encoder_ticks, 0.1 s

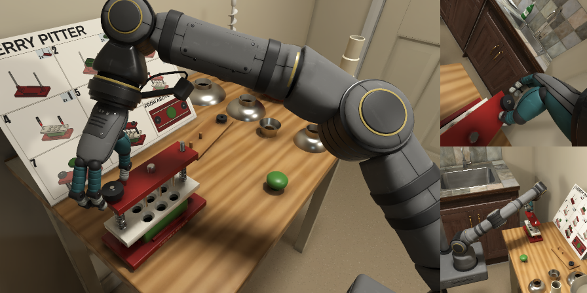R joints 24 53 74 53 -15 90 -74, 511 160 151, 1 1 -100, -26 97 0, 44, tips 13 11 104, 20 67 105, 5 68 105. Torso joints 388. Base. Camera 230 303 456, 45 -64 -62, -79 -61 5
2320,2648,2887,2653,1877,3075,1205,44,13,11,104,20,67,105,5,68,105,388,0,0,2048

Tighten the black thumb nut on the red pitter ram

2266,2677,2876,2577,1859,3152,1152,22,12,23,104,20,55,105,5,57,105,388,0,0,2048
